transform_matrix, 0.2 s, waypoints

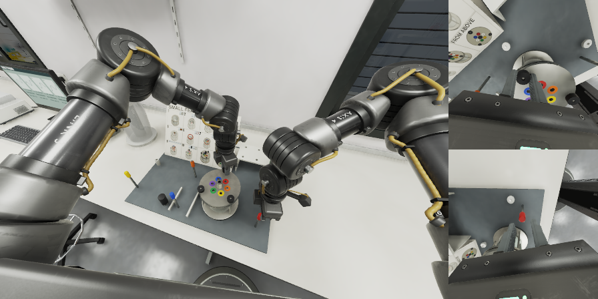R 345 -101 183, 0 0 -100, -100 -3 0, 32. L 512 42 171, 0 0 -100, -88 -48 0, 26. Base. Camera 130 8 687, 69 7 -72, 10 -99 0
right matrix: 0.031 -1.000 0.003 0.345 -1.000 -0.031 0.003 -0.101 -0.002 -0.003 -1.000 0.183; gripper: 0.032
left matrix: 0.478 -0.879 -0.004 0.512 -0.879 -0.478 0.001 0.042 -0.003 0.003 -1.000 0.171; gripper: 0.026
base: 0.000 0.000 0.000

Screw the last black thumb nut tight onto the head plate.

right matrix: 0.031 -1.000 0.003 0.344 -1.000 -0.031 0.002 -0.101 -0.002 -0.003 -1.000 0.183
left matrix: 0.018 -1.000 -0.003 0.512 -1.000 -0.018 0.003 0.042 -0.003 0.003 -1.000 0.172; gripper: 0.000
